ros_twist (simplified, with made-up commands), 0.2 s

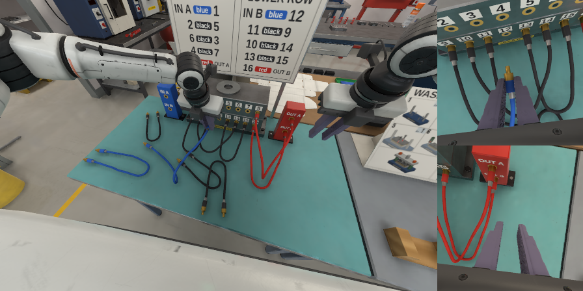R 483 -228 1047, 29 -3 -96, -11 -99 0, 25. L 542 121 966, 33 -5 -94, -17 -99 0, 15. Base. Head 10 52. Camera 144 13 1365, 61 11 -79, 17 -98 0

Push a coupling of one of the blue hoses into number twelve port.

right_twist: {linear: {x: 0.000, y: 0.000, z: 0.000}, angular: {x: 0.00, y: 0.00, z: 0.00}}
right_gripper: {position: 0.025}
left_twist: {linear: {x: 0.065, y: -0.046, z: -0.096}, angular: {x: -0.01, y: 0.09, z: 0.23}}
left_gripper: {position: 0.000}
cmd_vel: {linear: {x: 0.000, y: 0.000}, angular: {z: 0.00}}
head: {pan: 0.00, tilt: 0.00}
